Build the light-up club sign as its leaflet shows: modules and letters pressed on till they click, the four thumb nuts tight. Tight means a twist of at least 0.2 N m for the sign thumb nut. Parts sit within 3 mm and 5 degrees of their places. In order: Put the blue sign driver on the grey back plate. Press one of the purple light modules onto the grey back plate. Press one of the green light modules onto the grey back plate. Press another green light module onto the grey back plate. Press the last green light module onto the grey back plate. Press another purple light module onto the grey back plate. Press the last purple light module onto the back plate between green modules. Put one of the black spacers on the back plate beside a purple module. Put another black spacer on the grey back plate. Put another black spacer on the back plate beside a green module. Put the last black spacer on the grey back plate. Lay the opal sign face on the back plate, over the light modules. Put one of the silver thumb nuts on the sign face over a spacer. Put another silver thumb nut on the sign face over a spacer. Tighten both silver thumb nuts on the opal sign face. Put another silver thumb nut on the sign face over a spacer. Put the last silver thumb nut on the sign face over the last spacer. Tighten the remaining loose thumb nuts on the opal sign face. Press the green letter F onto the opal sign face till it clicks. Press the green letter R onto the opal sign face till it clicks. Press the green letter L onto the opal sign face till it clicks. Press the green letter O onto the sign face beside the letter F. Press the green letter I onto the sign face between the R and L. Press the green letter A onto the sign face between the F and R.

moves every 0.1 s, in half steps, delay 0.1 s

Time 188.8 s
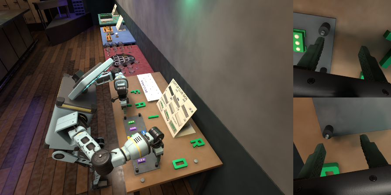C538 R504737399503600501460500592060e437686357 L441737509502600500487500599060e417689583

R489494571503466496500 L493498601501534494500
R488498575503466496500 L493502603501532496500
R490498580503466496500 L493500603499530496500
R490498580505466497500 L493502603499530494500
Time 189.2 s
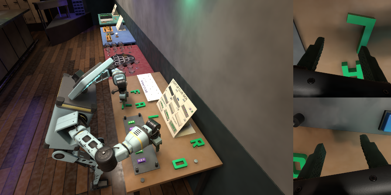C538 R501736417506600505435500576060e441686362 L440737535507600498514501599060e402691601

R487500583505466497500e523492529 L493502603499530494500
R486500585505468497500e526490534 L491502600499530496500e413504557
R486500587505468497500e527496536 L491502600499528496500
R486500587505468497500e528496541 L493502601499528494500
